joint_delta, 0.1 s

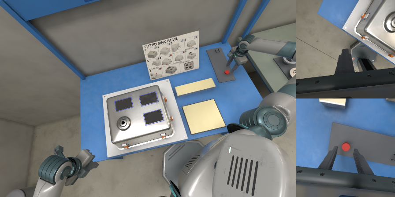R joints 98 96 -119 99 86 -69 -59, 369 -680 58, 0 0 -100, 89 -46 -1, 54. L joints 94 78 -74 132 104 -104 70, 400 399 309, 0 0 -100, 24 -97 0, 0. Torso joints 814. Base. Camera 199 104 1018, 38 -15 -91, -63 -77 -13

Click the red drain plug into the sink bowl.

R498501500498497502498500 B500500500
